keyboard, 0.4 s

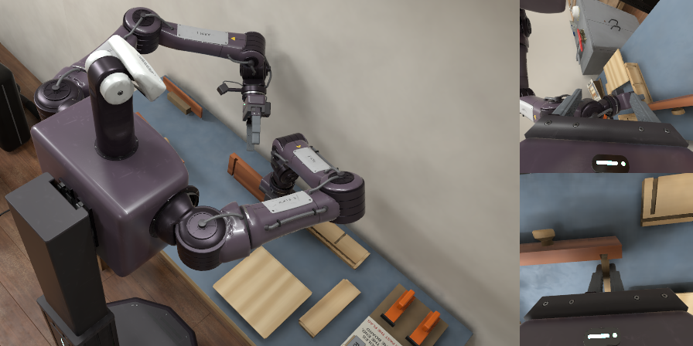R 216 1303 888, -1 100 -1, 71 0 -70, 11. L 128 1095 962, 5 50 -87, -4 87 49, 89. Base. Camera 1367, 10 78 62, 99 -13 0

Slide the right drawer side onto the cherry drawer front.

R> z21
